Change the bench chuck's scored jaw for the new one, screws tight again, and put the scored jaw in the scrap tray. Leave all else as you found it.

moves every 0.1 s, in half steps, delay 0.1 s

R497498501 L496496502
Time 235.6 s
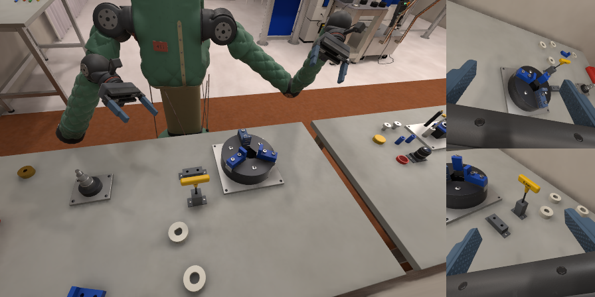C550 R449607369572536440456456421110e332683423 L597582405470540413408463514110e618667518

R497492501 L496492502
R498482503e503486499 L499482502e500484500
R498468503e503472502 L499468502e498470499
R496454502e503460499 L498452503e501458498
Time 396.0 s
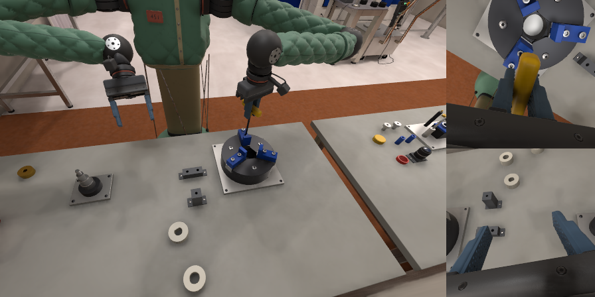C550 R447605360530562428407500462080e306553394 L534609379500600500413500451017e629576458

L498500503499608502500
L498500503499612502500e499498497
L498500503500610500500
L496500502500608500500
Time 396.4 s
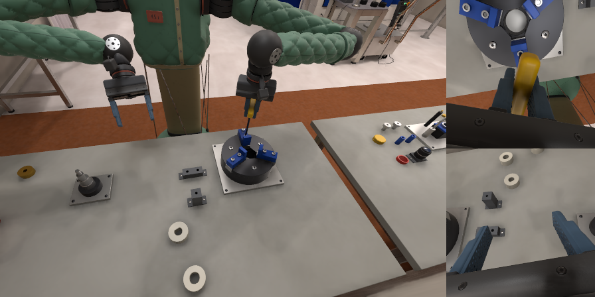C550 R447605360530562428407500462080e306553394 L534609379500600500405500531017e630576459

L496500502500610500500
L498500503500610500500
L498500503500610500500e499496495
L498500503500610500500
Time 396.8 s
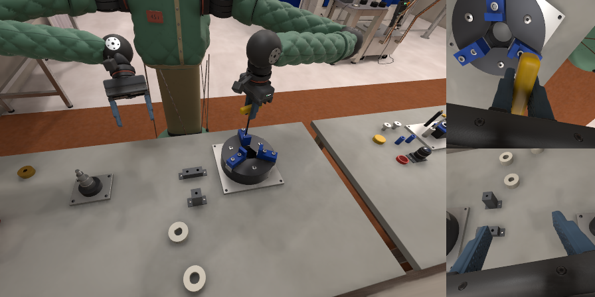C550 R447605360530562428407500462080e306553394 L534609379500600500457500590017e630576458

L498500503500608500500
L499500502503608499500
L499500502503610499500
L498500503500608500500
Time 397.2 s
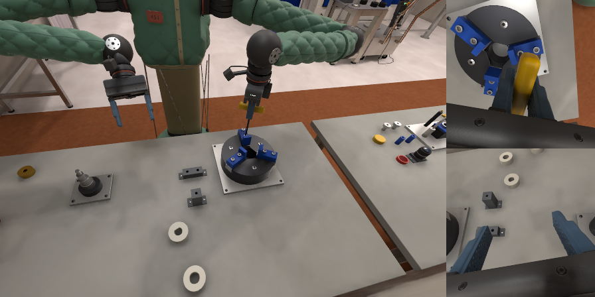C550 R447605360529562428407500462080e306553394 L534609379500600500537500593017e630575458

L498500503500608500500e499500495
L499500502500610500500
L499500502500610500500
L499500502500608500500
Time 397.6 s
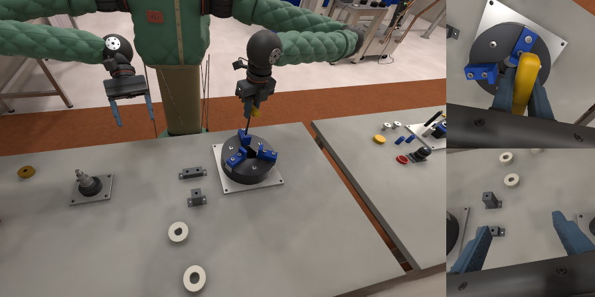C550 R447605361530562428407500462080e306553394 L534609380500600500593500536017e630574459

L499500502500610500500e494496490
L499500502498610499500
L499498502498600499500
L499490502
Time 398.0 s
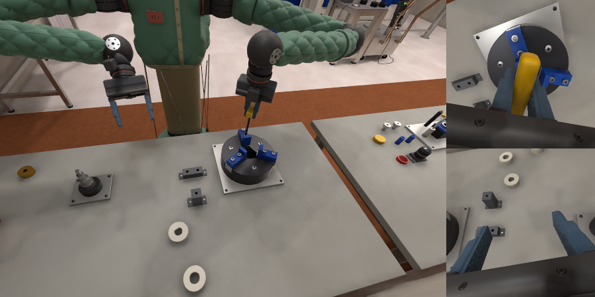C550 R447605360530562428407500462080e306553394 L534609379500600500590500457017e630573459

L499484502500498500500
L498484503500446500500
L496490502499410497500
L496494502501394498500
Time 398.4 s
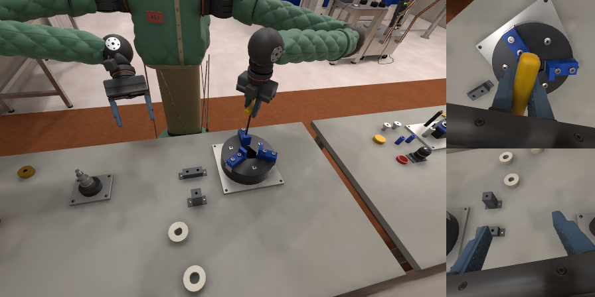C550 R447605360530562428407500462080e306553394 L534608379500600500587500451017e630573459

L496496502500396500500e494500490
L496498502500396500500
L498496503500392500500
L499496502500392500500
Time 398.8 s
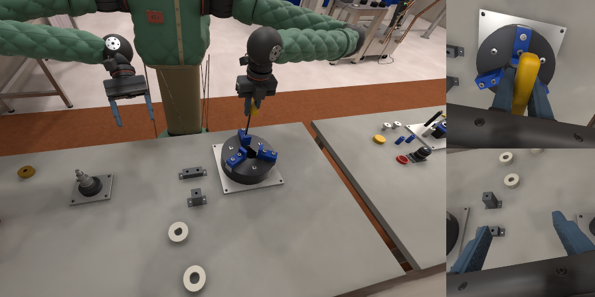C550 R447605360530562428407500462080e306553394 L534608380500600500596500528017e630573458

L497496501500394500500
L496498502500392500500e494500490
L496498502500392500500
L496496502500394500500
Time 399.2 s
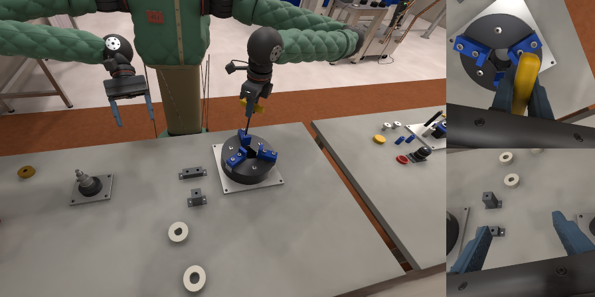C550 R447605360529562428407500462080e306553394 L534608380500600501545500589017e630574458

L497496501500394500500
L499496502500396500500
L499496502501396498500
L497496501501394498500e496502491
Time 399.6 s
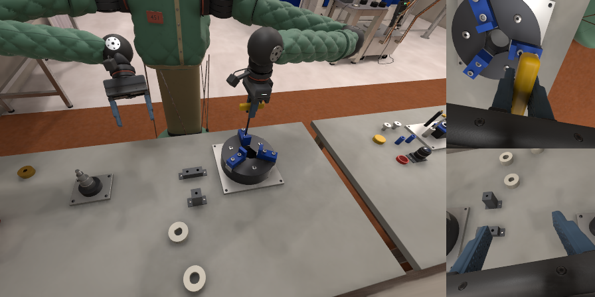C550 R447605360530562428407500462080e306553394 L534608379499600500467499595017e630574458

L497496501498394499500
L496496502498392499500
L496498502500394500500
L499496502500394500500
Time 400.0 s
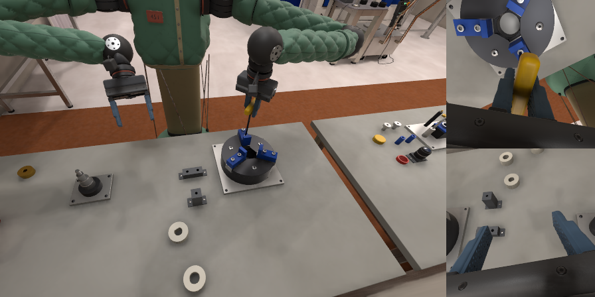C550 R447605360529562428407500462080e306553394 L534608379500600500409500542017e630575458

L499496502500392500500e497500494
L499496502500392500500
L497496501500392500500
L497496501501392498500
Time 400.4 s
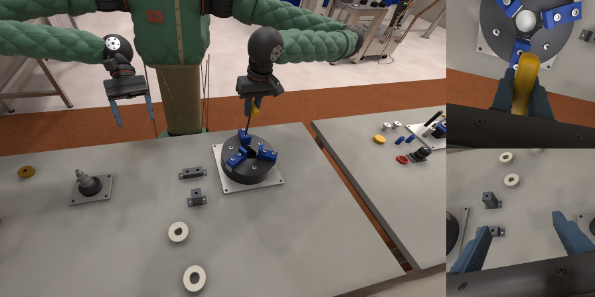C550 R447605360530562428407500462080e306552394 L534608379499600500406499465017e630575459

L499496502501394498500
L498498503500392500500e497504494
L498498503500400500500
L499500502500438500500
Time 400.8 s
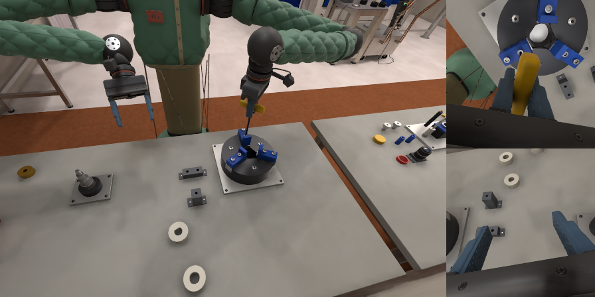C550 R447605360530562428407500462080e306553394 L534608379500600500461500408017e630575458

L497504501500478500500
L496508502
L496506502
L499502502
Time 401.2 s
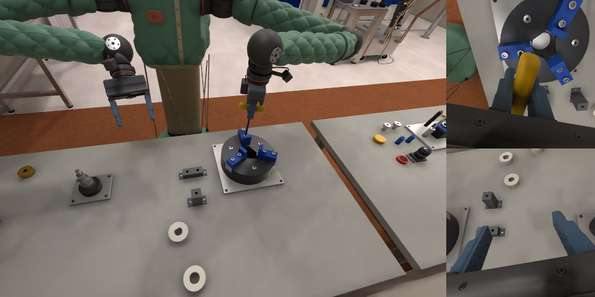C550 R447605360530562428407500462080e306553394 L534609379500600500488500401017e630576458

hold
hold
hold
L496500502500544500500
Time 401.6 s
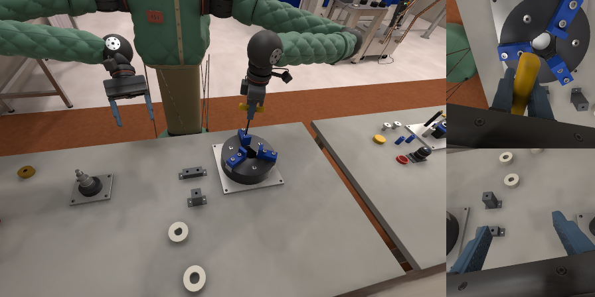C550 R447605361530562428407500462080e306553394 L534609379500600500488500401017e630576459

L496500502500590500500e496500491
L496500502500608500500
L496500502500610500500
L496500502500608500500
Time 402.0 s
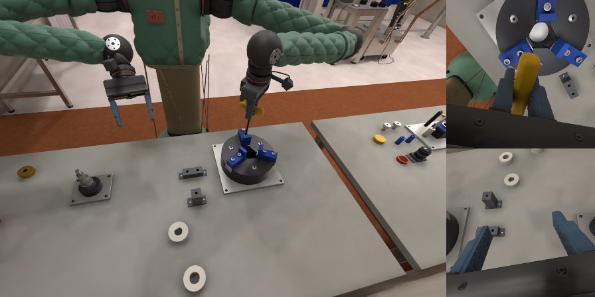C550 R447605360529562428407500462080e306553394 L534610379500600500439500421017e630576458

L496500502499610502500e495498493
L496500502499610502500
L496500502500610500500
L496500502500612500500
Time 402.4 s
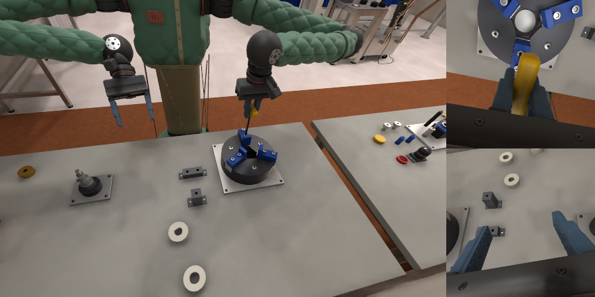C550 R447605360530562428407500462080e306553394 L534610379500600500401500489017e630575459

L496500502502612501500
L498500503502610501500e497500494
L498500503500608500500
L498500503500608500500
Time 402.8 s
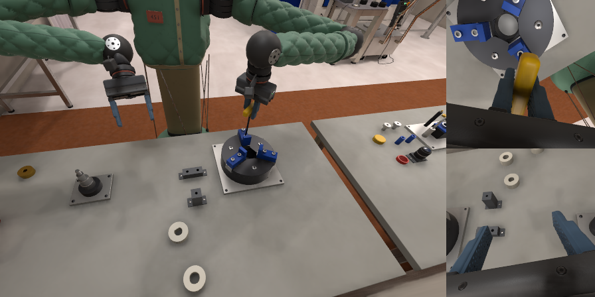C550 R447605360529562428407500462080e306553394 L534610379500600500425500566017e630575458

L498500503502610501500
L498500503502610501500e494498490
L498500503500610500500
L498500503500610500500
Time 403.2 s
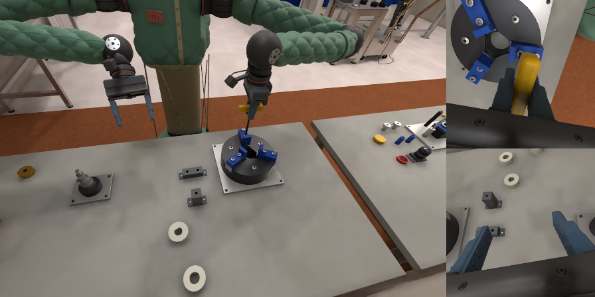C550 R447605360530562428407500462080e306553394 L534610379500600500496500600017e630574459

L499500502500608500500
L499500502503608499500
L499500502501608498500e496498491
L498500503500610500500
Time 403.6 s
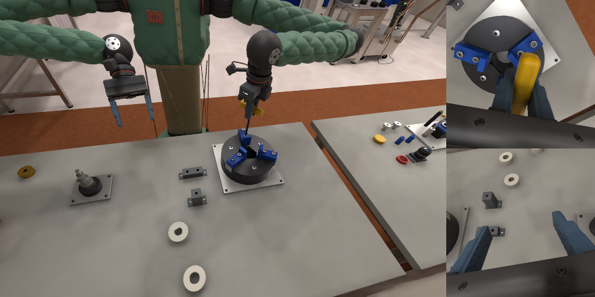C550 R447605361530562428407500462080e306553394 L534610379500600500570500571017e630574459

L499500502500608500500
R499498502 L499500502500608500500
L499500502500608500500
L499500502500608500500e499498495
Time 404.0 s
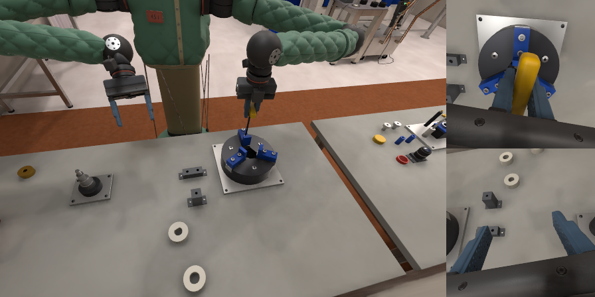C550 R447605360530562428407500462080e306553394 L534610380500600500600500496017e630574459

L497498501500600500500
L497492501500552500500
L498484503498498499500
L498482503498448499500
